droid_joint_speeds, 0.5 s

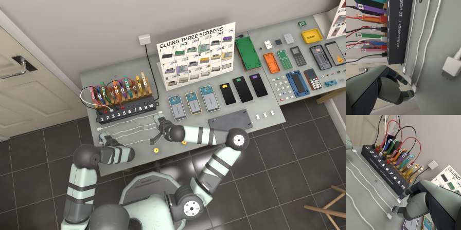R joints 114 58 74 135 65 21 -19, 440 -182 142, -2 14 -99, 100 9 0, 12, tips 12 22 105, 13 57 106, 5 36 63, -8 34 55. L joints 114 -20 38 108 73 12 22, 456 116 33, 1 58 -82, -100 -2 -2, 9, tips 13 -24 105, 13 -54 106, 5 -37 62, -8 -34 56. Torso joints 701. Base. Camera 182 -162 1253, 25 -9 -96, -28 -96 2

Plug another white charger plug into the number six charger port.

[0.00, 0.00, 0.00, 0.00, 0.00, 0.00, 0.00, 0.86, 0.000, 0.000, 0.000, 0.000, 0.000, 0.000, 0.000, 0.000, 0.000, 0.000, 0.000, 0.000, -0.05, -0.03, -0.04, -0.04, -0.01, 0.02, 0.00, 0.89, 0.000, 0.000, 0.000, 0.000, 0.000, 0.000, 0.000, 0.000, 0.000, 0.000, 0.000, 0.000, 0.000, 0.000, 0.000, 0.000]
